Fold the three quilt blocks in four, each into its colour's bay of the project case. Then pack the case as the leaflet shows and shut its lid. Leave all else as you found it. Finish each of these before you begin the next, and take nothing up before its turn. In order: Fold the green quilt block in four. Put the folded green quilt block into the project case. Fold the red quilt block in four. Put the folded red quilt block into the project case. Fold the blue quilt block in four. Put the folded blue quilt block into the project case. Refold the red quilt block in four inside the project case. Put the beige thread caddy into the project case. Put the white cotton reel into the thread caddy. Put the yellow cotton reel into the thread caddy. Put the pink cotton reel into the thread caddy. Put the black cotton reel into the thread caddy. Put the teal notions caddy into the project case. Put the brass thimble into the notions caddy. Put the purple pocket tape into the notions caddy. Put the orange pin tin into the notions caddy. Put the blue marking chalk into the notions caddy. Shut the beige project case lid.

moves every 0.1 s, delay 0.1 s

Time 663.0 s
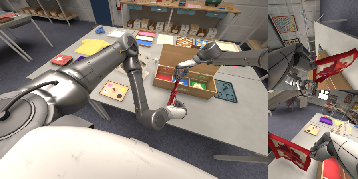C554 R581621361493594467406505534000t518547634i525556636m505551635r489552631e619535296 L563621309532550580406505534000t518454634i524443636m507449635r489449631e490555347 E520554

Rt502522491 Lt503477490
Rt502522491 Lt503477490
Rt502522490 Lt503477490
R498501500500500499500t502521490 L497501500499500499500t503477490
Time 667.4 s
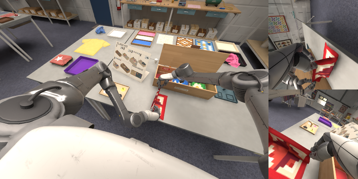C554 R559655368486598486406492534000t518547634i525557636m505551635r489552631e612565299 L538656317525554581406492534000t518454634i524443636m507449635r489449631e451591345 E520554

R518515492505500505500t502521491 L517512492500500506500t503477490
R517516492505500504500t502522490 L516513492499500506500t503477490e524505493
R515516492504501504500t502522490 L516515493499499506500t503477490e523504494
R515517493504501504500t502522490 L515516494500499506500t503477490e522505493
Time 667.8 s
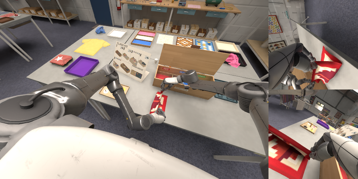C554 R566662365479598494407482533000t518547634i525557636m505551635r489552631e619573291 L546662314519556581408482534000t518454634i524443636m507449635r489449631e462594343 E520554

R514518493504500505500t502522490 L514516494499500505500t503477490
R513519493504500504500t502522490 L513516494498500504500t503477490
R511519494503501504500t502522490 L512516494497499504500t503477490
R510518494503501504500t502522490 L511517494497499503500t503477490
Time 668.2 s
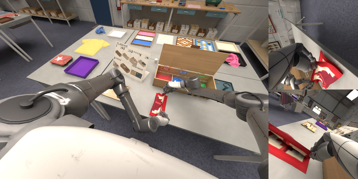C554 R572670363473596500409474533000t518547634i525556636m505550635r489552631e620582286 L552669312514558580409475533000t518454634i524443636m507449635r489449631e470597339 E520554

R509516495503500503500t502522490 L508515496497499503500t503477490
R506513496503500502500t502522490 L505511497t503477490
R502507497t502522490 L503506498498500501500t503477490e505499499
R500502498t502522490 Lt503477490
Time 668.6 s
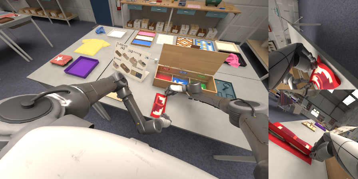C554 R576677361468594504411468532000t518547634i525556636m505550635r489552631e617590283 L556676311510561579410472533000t518454634i524443636m507449635r489449631e474601336 E520554

R499499500500500500500t502522490 Lt503477490
Rt502522490 Lt503477490
Rt502522490 Lt503477490
Rt502522490 Lt503477490
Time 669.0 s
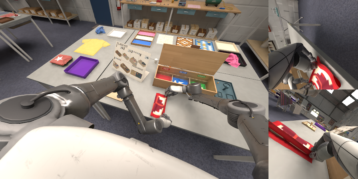C554 R577678361467594505411468532000t518547634i524556636m505550635r489552631e617591283 L557677310509562578410472533000t518454634i524443636m507449635r489449631e475600336 E520554

Rt502522490 Lt503477490
R498498499t502522490 Lt503477490
R497498500t502522490 Lt503477490
Rt502522490 Lt503477490
Rt502522490 Lt503477490
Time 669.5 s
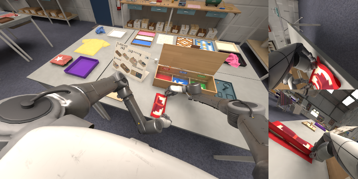C554 R576678361467594505411468532000t518547634i524556636m505550634r489552631e617591283 L557677310509562578410472533000t518454634i524443636m507449635r489449631e475600336 E520554

Rt502522490 Lt503477490
Rt502522490 Lt503477490
Rt502522490 Lt503477490
R499499499501500501500t502522490 L499499499501500501500t503477490
R500499498503501503500t502522490 L500499499501500503500t503477490
R501499497504501505500t502522490 L501499498502500505500t503477490
R502499497505501506500t502522490 L501499498502500506500t503477490
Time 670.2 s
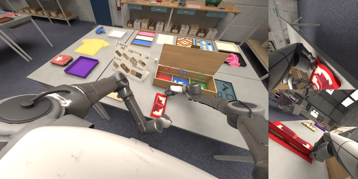C554 R577678361466594506412465532000t518546634i524556636m505550634r489552631e617592282 L557677310508562578410470533000t518454634i524443636m507449635r489449631e476600335 E520554

R502500497505501506500t502522490 L501499498502500506500t503477490
R502500498505502505500t502522490 L502499498502500506500t503477490
R500500497505501504500t502523490 L501498499502500505500t503477490
Rt502523490 L500498498t503477490
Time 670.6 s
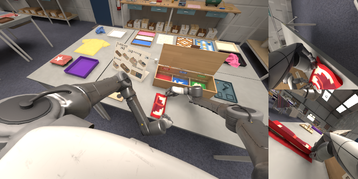C554 R578678361458590514416456531000t518546634i524556636m505550634r489552631e617597278 L558677310503560580413461532000t518454634i524443636m507449635r489449631e480599335 E520554

R499499499t502523490 Lt503477490
Rt502523490 Lt503477490
Rt502523490 Lt503477490
Rt502523490 Lt503477490
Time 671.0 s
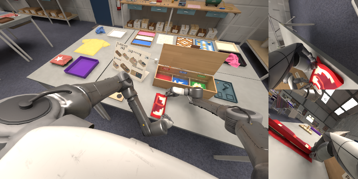C554 R578678361456588516417453530000t518546634i524556636m505550634r489552631e617598278 L558677310502559581414459532000t518454634i524443636m507449635r489449631e482598334 E520554

Rt502523490 Lt503477490
Rt502523490 Lt503477490
Rt502523491 Lt503477490
Rt502518492i498487494m500498498r500502500 Lt502482492i498513495m499503498r500497500
Rt500504497i500498498m501507500r500509501 Lt500496497i500502498m500494500r500491500
R499498499500500501500t498490500i500510500m501515501r500511500 Lt498510499i501488500m500485500r500489500
Rt498486500i500514500m501516501r500515500 Lt498513500i501488499m500485500r500486500
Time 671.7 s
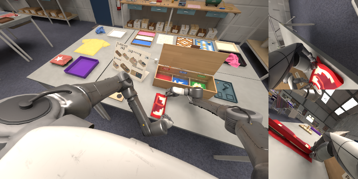C554 R578678361456589516417453530000t518547634i526557636m506552634r489555631e617598278 L558677310502559581414459532000t518454634i524443636m506448634r489445631e482598334 E520554

Rt497485501i499511499m501514501r500510500 Lt498514501i500490499m500486501
Rt499493500i499504499m500506500r500505500 Lt499506501i500497500m500494501
R498499498t500499501m500501501 Lm500499500
Rt500501500i500499500m500499500 Li500501500m500501500
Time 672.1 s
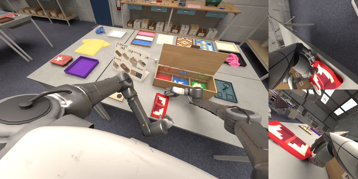C554 R578678361455588516417453530021t515532634i525569635m507569635r489569631e616598278 L558677310502559581414459532021t516468634i525431635m506431635r489432631e482598334 E520554

Rm500499500
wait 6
L499499500
L499499501
hold
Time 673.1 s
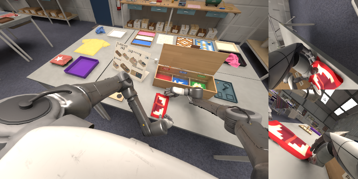C554 R578678361455588516417453530019t516533634i525568635m507568635r489568631e616598278 L558677310502559581414459532020t516467634i525432635m506431635r489431631e482598334 E520554

hold
R502498498500500499500 L502499498500500499500
R506498496499500498500 L506499496500500498500
R508497495499501496500 L509498495499500497500
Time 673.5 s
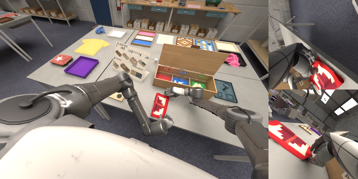C554 R579678360456589516417453530019t516533634i525568635m507568635r489568631e617598277 L559677310502559581414460532020t516467634i525432635m506431635r489431631e482598334 E520554

R508494495498501494500 L509495496498500495500
R507489496497500492500 L507492497496499494500e497497503
R504486497496500490500 L504489498494499493500
R500484499496500490500 L501487499494499493500
